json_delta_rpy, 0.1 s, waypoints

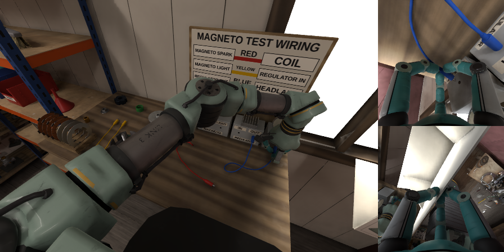R 389 -524 322, 0 0 -100, -100 2 0, 0, tips 0 -11 146, 4 2 146, -5 2 145. L 571 -120 27, 13 0 -99, 51 86 6, 10, tips 0 13 132, 11 -6 131, -10 -8 133. Base. Head 23 42. Camera 103 28 507, 69 29 -67, 38 -92 0

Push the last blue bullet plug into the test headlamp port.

{"right": {"position": {"x": -0.2, "y": 1.0, "z": 1.3}, "rotation": {"roll": 0.4, "pitch": -0.1, "yaw": 0.1}, "grip": 0.23, "thumb": {"thumb_x": 0.0, "thumb_y": 25.4, "thumb_z": -16.9}, "index": {"index_x": -31.0, "index_y": -17.9, "index_z": -30.1}, "middle": {"middle_x": 29.7, "middle_y": -16.8, "middle_z": -28.9}}, "left": {"position": {"x": 1.1, "y": 0.5, "z": -0.1}, "rotation": {"roll": -0.1, "pitch": -0.2, "yaw": 0.0}, "grip": 0.00, "thumb": {"thumb_x": 0.0, "thumb_y": -2.8, "thumb_z": -1.5}, "index": {"index_x": -0.7, "index_y": 0.2, "index_z": -0.2}, "middle": {"middle_x": 2.9, "middle_y": 4.4, "middle_z": -3.1}}, "base": {"forward": 0.3, "left": 0.0, "turn_left": 0.0}, "head": {"pan": -0.1, "tilt": 0.0}}
